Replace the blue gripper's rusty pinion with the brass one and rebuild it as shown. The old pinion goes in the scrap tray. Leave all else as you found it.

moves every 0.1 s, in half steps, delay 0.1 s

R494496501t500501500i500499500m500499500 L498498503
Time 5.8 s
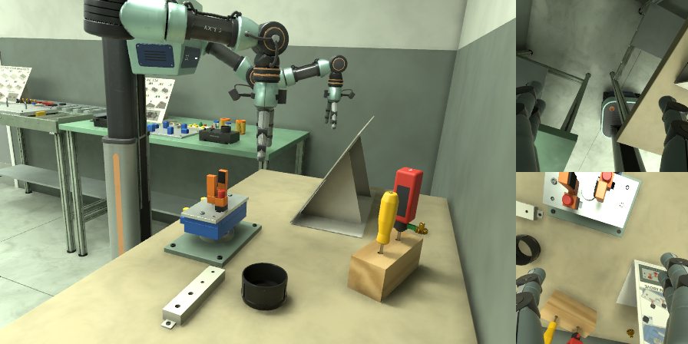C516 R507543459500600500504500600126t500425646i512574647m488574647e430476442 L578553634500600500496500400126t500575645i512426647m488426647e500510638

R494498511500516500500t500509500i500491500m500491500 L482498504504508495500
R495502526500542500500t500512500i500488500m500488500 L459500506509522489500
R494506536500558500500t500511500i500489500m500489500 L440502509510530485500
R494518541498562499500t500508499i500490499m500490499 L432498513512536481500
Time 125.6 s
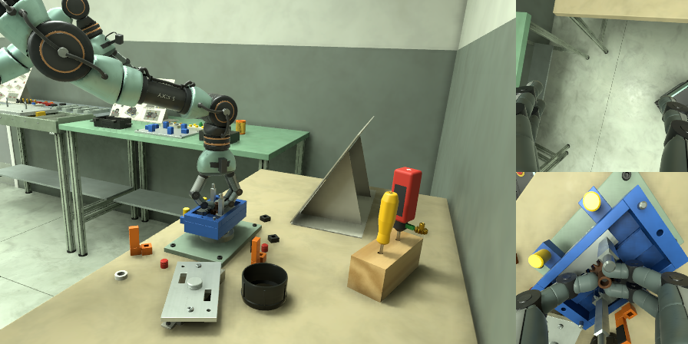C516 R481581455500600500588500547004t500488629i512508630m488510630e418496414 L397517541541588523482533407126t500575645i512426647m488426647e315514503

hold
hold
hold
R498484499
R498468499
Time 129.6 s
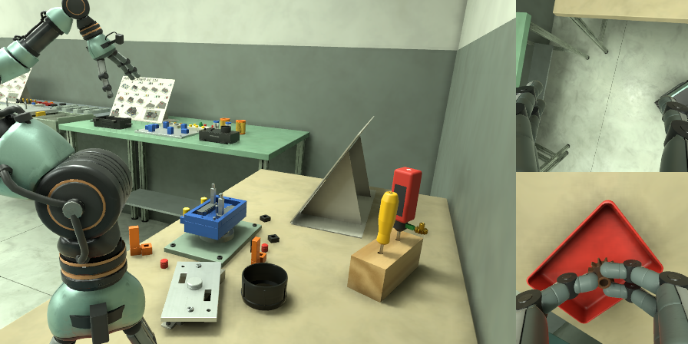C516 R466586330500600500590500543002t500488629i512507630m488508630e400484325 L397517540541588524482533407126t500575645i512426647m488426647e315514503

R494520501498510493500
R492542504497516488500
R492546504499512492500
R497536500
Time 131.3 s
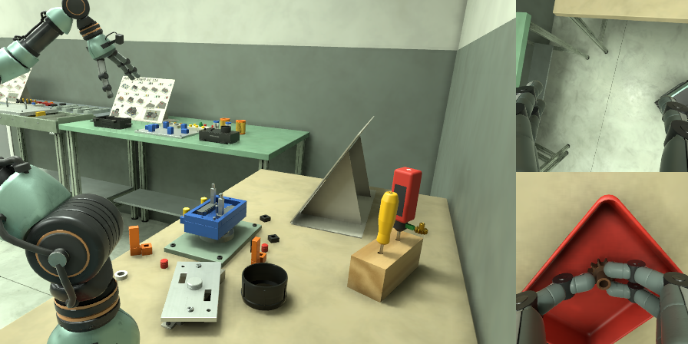C516 R466598330505600499593495535012t500483629i512512630m488513631e398492333 L397517540541588524482533407126t500575645i512426647m488426647e315514503

hold
hold
R498484499t500501500
R498462499t500501500
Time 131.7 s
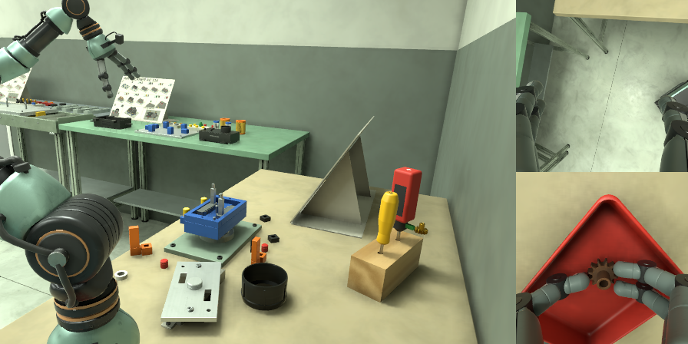C516 R466598330505600499593495535024t500478630i512519630m488520631e398492333 L397517540541588524482533407126t500575645i512426647m488426647e315514503

R506438505
R517416514500502500500
R533404526500504503500
R552398541502504504500
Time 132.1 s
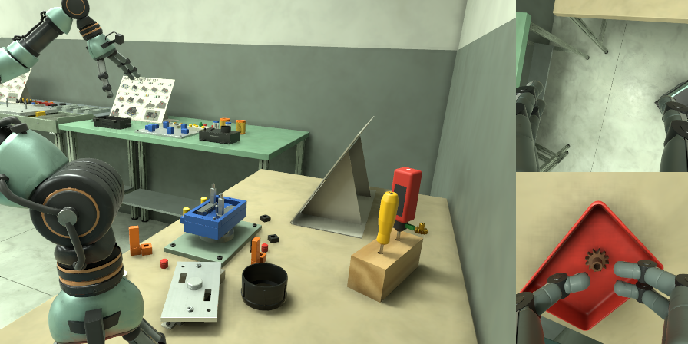C516 R469584332505600499594495534023t500479630i512520630m488520631e400481323 L397517540541588524482533407126t500575645i512426647m488426647e315514503

R566394549502504504500
R566392549500504503500
R564390548500506503500
R560388547500506503500
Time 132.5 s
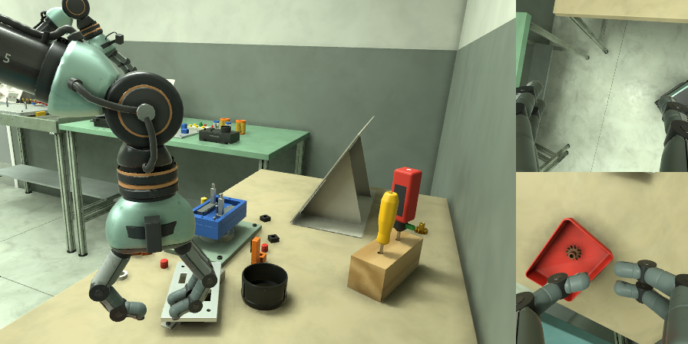C516 R481564341503600499595497532023t500479630i512520630m488520631e407476322 L397517540541588524482533407126t500575645i512426647m488426647e315514503

R552394541
R541406535
R530426526502500501500
R521446519
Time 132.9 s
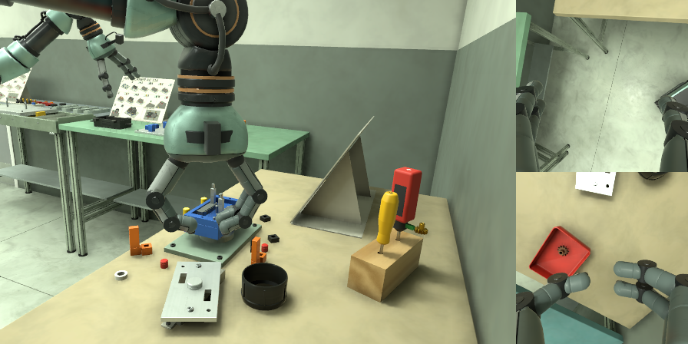C516 R492543349502600499596499529023t500479630i512520630m488520631e416473326 L397517540541588524482533407126t500575645i512426647m488426647e315514503

R510466510
hold
hold
R496498502
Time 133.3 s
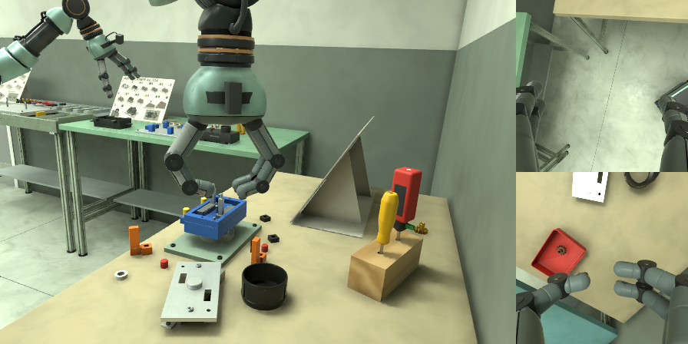C516 R496535352501600500596499529023t500479630i512520630m488520631e419472328 L397517540541588524482533407126t500575645i512426647m488426647e315514503

hold
B501500500
B505501501
B512502502
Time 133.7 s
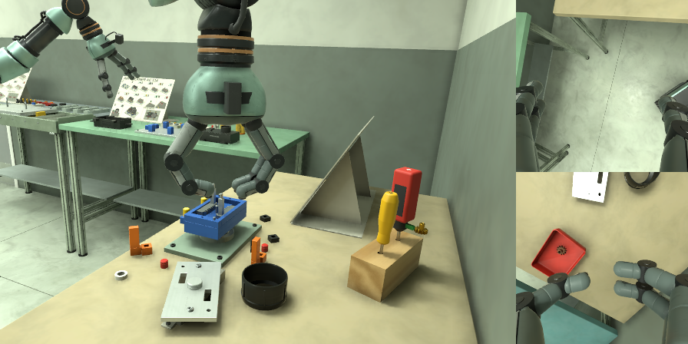C516 R496535352501600500596499529023t500479630i512520630m488520631e419473328 L397517540541588524482533407126t500575645i512426647m488426647e315514503

B519504503
B524505504
B530506505
B536507507
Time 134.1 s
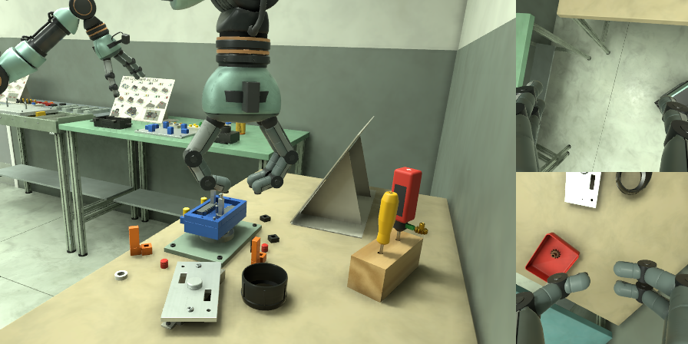C516 R501535358501600500595499530023t500479630i512520630m488520631e425473334 L401516545541588524483533407126t500575645i512426647m488426647e320514508

B541508508
B545508508
B550509508
B554511509
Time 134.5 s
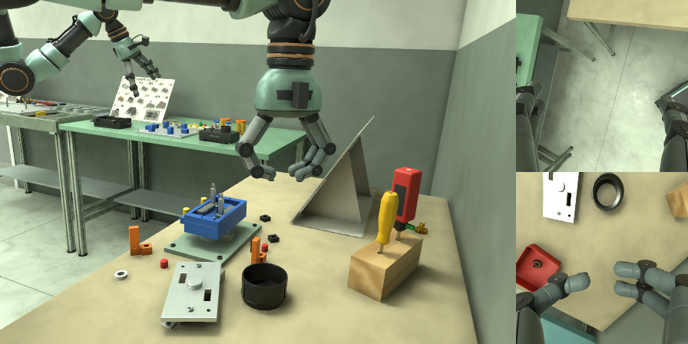C516 R516535373501600500595499532023t500479630i512520630m488520631e441473348 L412516559540588525485533407126t500575645i512426647m488426647e331514519

B558512511
R498496503 B562512511
B563512511
B566513512
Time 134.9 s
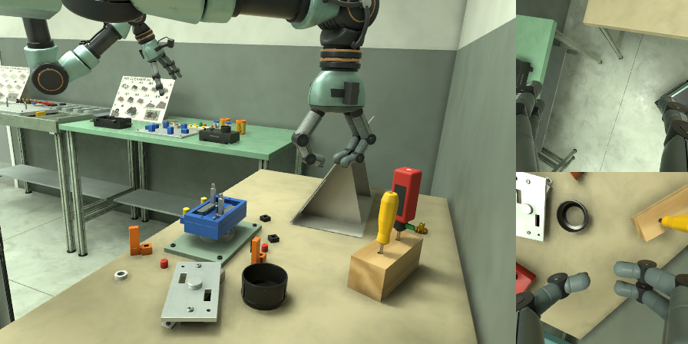C516 R537535396501600500594499535023t500479630i512520630m488520631e462473368 L427517578539588526488533406126t500575645i512426647m488426647e347514536

B569514513
B568514512
B570514512
B568514512
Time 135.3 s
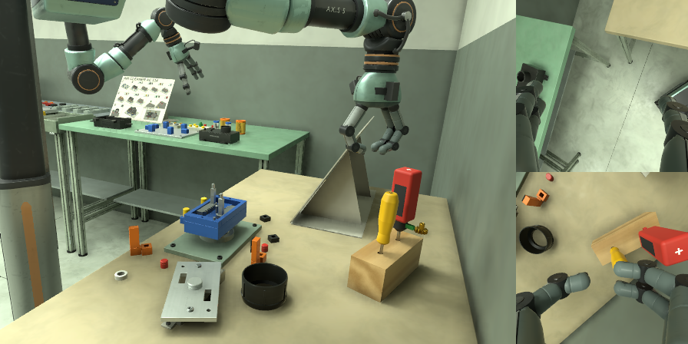C516 R560535423501600500592499539023t500479630i512520630m488520631e486473392 L444516601538588527491533406126t500575645i512426647m488426647e365514556

B568514513
B567513512
B567513512
B564513511
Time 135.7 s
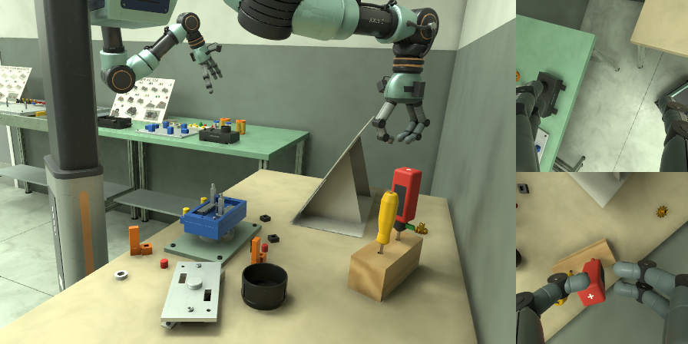C516 R582535451501600500591499542023t500479630i512520630m488520631e509473417 L459517625537588529494533406126t500575645i512426647m488426647e382514577

B560512511
B558511510
B553510510
B548510509
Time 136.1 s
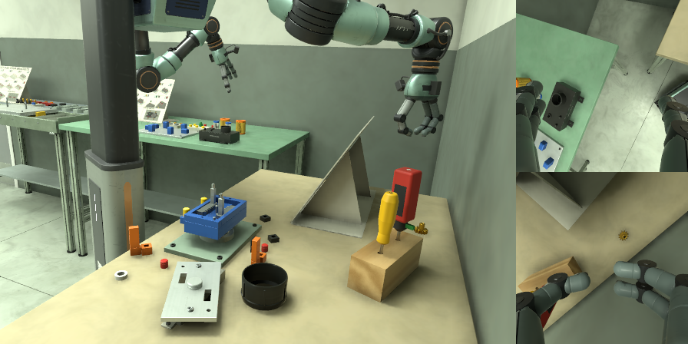C516 R602535478501600500589499545023t500479630i512520630m488520631e530472441 L473517647536588530497533406126t500575645i512426647m488426647e398514597

B544509508
B540508507
B534506506
B528505505
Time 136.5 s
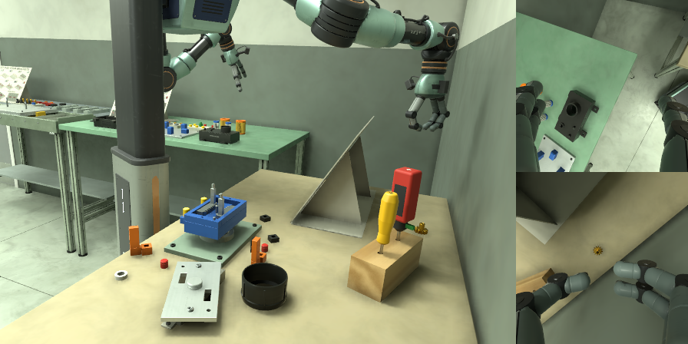C516 R615535498501600500588499547023t500479630i512520630m488520631e544472459 L482517664535588531500533406126t500575645i512426647m488426647e408514612

B522504504
B516503503
B510502502
hold
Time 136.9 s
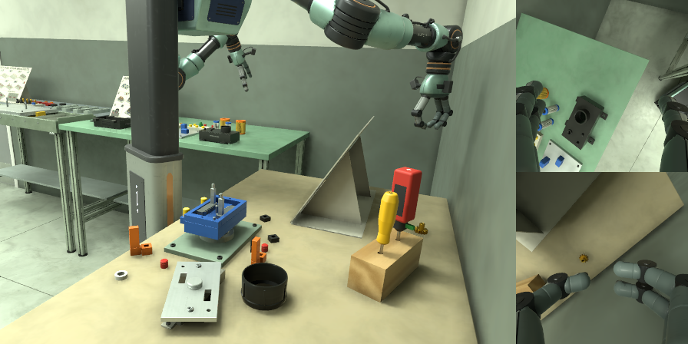C516 R622535508501600500588499548023t500479630i512520630m488520631e551472468 L487517673535588531501533406126t500575645i512426647m488426647e414514619

hold
hold
hold
hold
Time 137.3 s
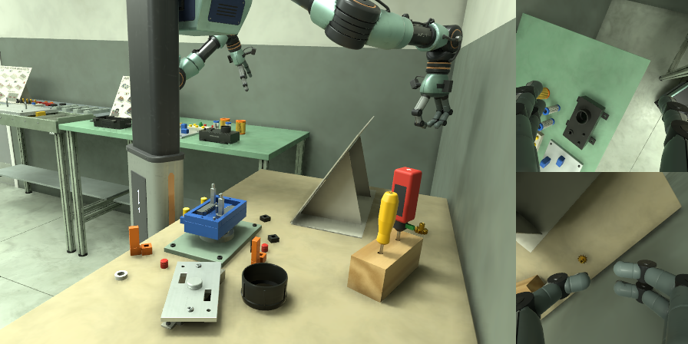C516 R622535509501600500588499548023t500479630i512520630m488520631e552472470 L487516673535588531501533406126t500575645i512426647m488426647e414514620

hold
hold
hold
hold
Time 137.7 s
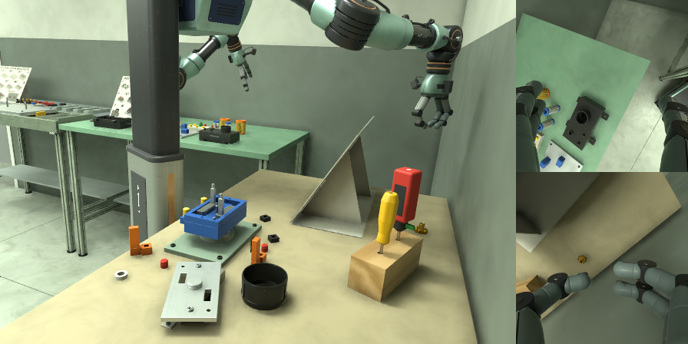C516 R623535509501600500588499548023t500479630i512520630m488520631e552473470 L488517673535588531501533406126t500575645i512426647m488426647e415514620

R496498499 L496500499
R497508500e500514503 L497508500e502510501
R497524500e500530503 L497526500e502526501
R497538500e500542503 L497540500e501540498
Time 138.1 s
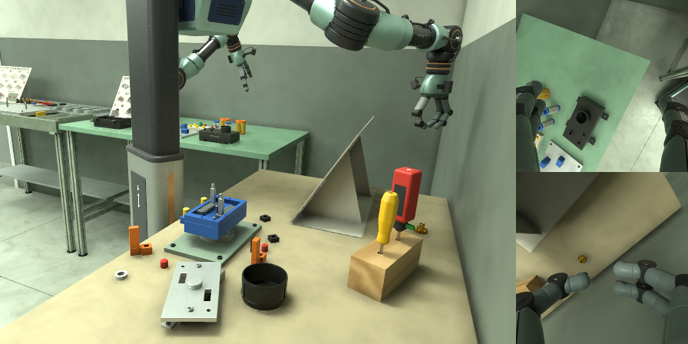C516 R622537509501600500588499548023t500479630i512520630m488520631e552476470 L487518673535588531501533406126t500575645i512426647m488426647e414516620

R497546500e499548504 L497548500e500544497
R497548500e499550504 L497548500e498544496
R496540499e500544503 L497542500e500542500
R496524499e502532497 L497526500e507538508
